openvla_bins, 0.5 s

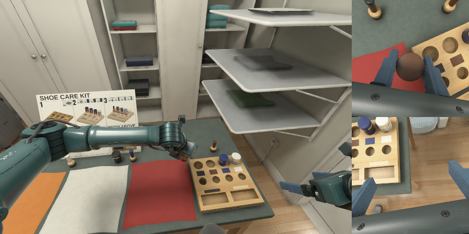R 369 187 447, -15 26 95, 97 -16 20, 110. L 36 135 604, 25 40 88, 88 30 -38, 37. Base. Head 12 38. Camera 1437, 0 -79 -62

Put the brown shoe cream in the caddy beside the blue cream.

128 128 128 128 128 128 255 207 132 137 128 159 152 72 128 128 128 128 128
